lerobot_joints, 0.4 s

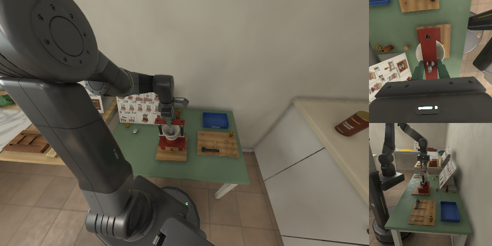R joints 69 25 98 0 57 -94, 148 -411 266, 0 0 -100, -42 91 0, 33. Torso joints 489. Base. Head -61 50. Camera -133 -69 776, 31 -56 -77, -88 -48 0
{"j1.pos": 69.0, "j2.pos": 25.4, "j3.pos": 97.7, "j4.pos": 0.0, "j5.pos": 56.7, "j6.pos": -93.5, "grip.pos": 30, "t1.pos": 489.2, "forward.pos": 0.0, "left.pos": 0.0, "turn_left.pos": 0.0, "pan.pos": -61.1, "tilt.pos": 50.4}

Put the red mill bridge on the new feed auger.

{"j1.pos": 69.0, "j2.pos": 26.1, "j3.pos": 97.6, "j4.pos": 0.0, "j5.pos": 56.2, "j6.pos": -93.6, "grip.pos": 21, "t1.pos": 489.3, "forward.pos": 0.0, "left.pos": 0.0, "turn_left.pos": 0.0, "pan.pos": -61.1, "tilt.pos": 50.4}
